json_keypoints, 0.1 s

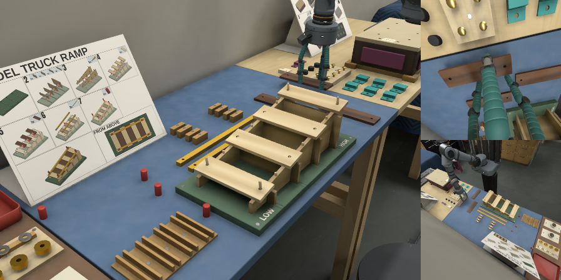R 514 -21 29, 1 0 -100, -86 -51 -1, 75. Base. Camera -75 1241 572, 55 -67 -50, -77 -64 0
{"arm": {"points": [512.7, -21.7, 148.8, 554.6, 3.1, 29.2, 473.0, -45.7, 28.3]}, "base": [0.0, 0.0, 0.000]}

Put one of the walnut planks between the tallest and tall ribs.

{"arm": {"points": [513.3, -21.8, 148.8, 551.2, 0.6, 29.2, 477.4, -43.5, 28.4]}, "base": [0.0, 0.2, 0.000]}
